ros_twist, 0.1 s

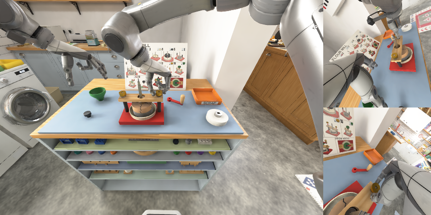R 535 21 146, 1 0 -100, 31 -95 0, 17, tips 15 28 134, 16 75 135, 6 47 80, -11 43 71. L 549 308 192, 1 0 -100, -64 76 -1, 104, tips 9 10 133, 25 -112 135, 7 -113 135, -11 -43 71. Camera 140 4 384, 77 1 -63, 2 -100 0

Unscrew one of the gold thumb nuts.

right_twist: {linear: {x: 0.000, y: 0.000, z: 0.000}, angular: {x: 0.00, y: 0.00, z: 0.00}}
right_gripper: {position: 0.011}
right_thumb: {thumb_x: 0.004, thumb_y: 0.017, thumb_z: 0.000}
right_index: {index_x: 0.002, index_y: -0.018, index_z: 0.000}
right_middle: {middle_x: 0.000, middle_y: 0.000, middle_z: 0.000}
right_ring: {ring_x: 0.000, ring_y: 0.000, ring_z: 0.000}
left_twist: {linear: {x: 0.000, y: 0.000, z: 0.000}, angular: {x: 0.00, y: 0.00, z: 0.00}}
left_gripper: {position: 0.104}
left_thumb: {thumb_x: 0.000, thumb_y: 0.000, thumb_z: 0.000}
left_index: {index_x: 0.000, index_y: 0.000, index_z: 0.000}
left_middle: {middle_x: 0.000, middle_y: 0.000, middle_z: 0.000}
left_ring: {ring_x: 0.000, ring_y: 0.000, ring_z: 0.000}
